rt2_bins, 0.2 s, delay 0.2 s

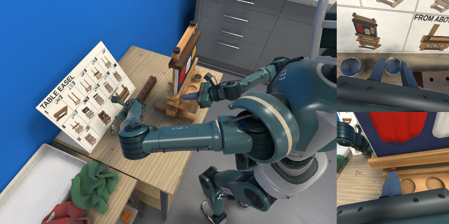R 408 155 146, 66 59 -47, 67 -74 0, 0. L 554 416 28, 54 20 -82, 35 -94 0, 37. Base. Camera -62 572 921, 47 -33 -82, -55 -83 1

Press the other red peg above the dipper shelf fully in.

0 129 129 128 129 128 128 255 128 128 128 128 128 128 180 128 128 128
